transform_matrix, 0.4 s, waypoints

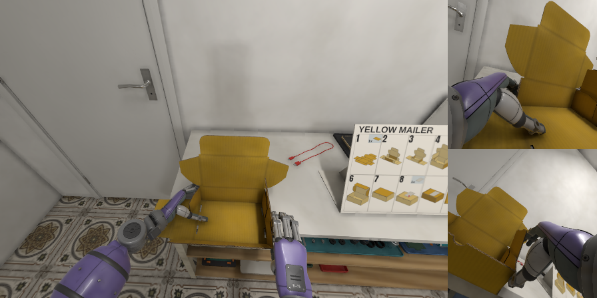R 363 -113 852, 78 -3 -62, 62 -2 78, 83, tips 15 -1 125, 21 99 125, 4 94 125, -13 95 122. L 479 104 776, 23 -82 -52, -95 -7 -30, 89, tips 32 2 125, 21 -101 125, 4 -101 125, -13 -101 122. Base. Camera 172 7 1313, 75 6 -66, 8 -100 0
right matrix: 0.035 0.624 0.781 0.363 0.999 -0.021 -0.027 -0.113 0.000 0.781 -0.624 0.852; gripper: 0.083; thumb: 0.015 -0.001 0.125; index: 0.021 0.099 0.125; middle: 0.004 0.094 0.125; ring: -0.013 0.095 0.122
left matrix: -0.211 -0.950 0.230 0.479 -0.564 -0.073 -0.822 0.104 0.798 -0.303 -0.521 0.776; gripper: 0.089; thumb: 0.032 0.002 0.125; index: 0.021 -0.101 0.125; middle: 0.004 -0.101 0.125; ring: -0.013 -0.101 0.122
base: 0.000 0.000 0.000

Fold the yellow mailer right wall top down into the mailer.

right matrix: -0.182 0.697 0.693 0.363 0.983 0.130 0.127 -0.091 -0.001 0.705 -0.709 0.843; gripper: 0.072; thumb: 0.016 0.008 0.126; index: 0.021 0.091 0.127; middle: 0.004 0.091 0.125; ring: -0.012 0.095 0.122
left matrix: -0.221 -0.946 0.238 0.477 -0.576 -0.071 -0.815 0.102 0.787 -0.318 -0.529 0.770; gripper: 0.096; thumb: 0.004 0.013 0.121; index: 0.021 -0.102 0.125; ring: -0.013 -0.102 0.122
